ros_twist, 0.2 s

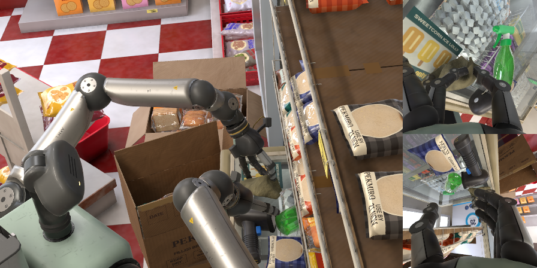R 413 -217 1007, 57 23 -79, -38 92 0, 72, tips 0 -72 145, 23 17 147, 0 18 147, -23 17 147. L 629 -103 888, 14 -47 -87, -18 -87 45, 4, tips 0 13 146, 23 -105 127, 0 -9 144, -23 -78 146. Camera -379 -1018 2109, 52 60 -61, 69 -71 -11

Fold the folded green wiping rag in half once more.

right_twist: {linear: {x: 0.000, y: 0.000, z: 0.000}, angular: {x: 0.00, y: 0.00, z: 0.00}}
right_gripper: {position: 0.072}
right_thumb: {thumb_x: 0.000, thumb_y: 0.000, thumb_z: 0.000}
right_index: {index_x: 0.000, index_y: 0.000, index_z: 0.000}
right_middle: {middle_x: 0.000, middle_y: 0.000, middle_z: 0.000}
right_ring: {ring_x: 0.000, ring_y: 0.000, ring_z: 0.000}
left_twist: {linear: {x: 0.001, y: -0.003, z: 0.003}, angular: {x: -0.26, y: 0.09, z: 0.07}}
left_gripper: {position: 0.000}
left_thumb: {thumb_x: 0.000, thumb_y: 0.000, thumb_z: 0.000}
left_index: {index_x: 0.000, index_y: 0.000, index_z: 0.000}
left_middle: {middle_x: 0.000, middle_y: 0.000, middle_z: 0.000}
left_ring: {ring_x: 0.000, ring_y: 0.000, ring_z: 0.000}
